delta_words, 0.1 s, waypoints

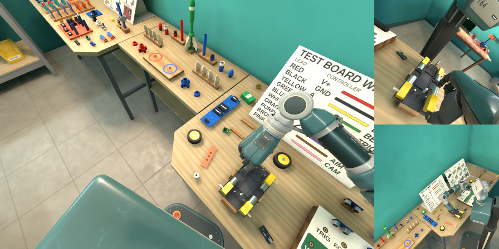R 202 511 169, 2 100 -1, -75 1 -66, 39, tips 15 10 124, 15 82 125, 6 45 62, -10 43 56, -22 42 51. Base. Head 28 58. Camera 1354, 0 85 53, 100 0 0

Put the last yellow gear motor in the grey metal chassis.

R left 1 down 3 tipaway 0 close 15t501523497i502477496m500499501r500500500l500500500 B500500500
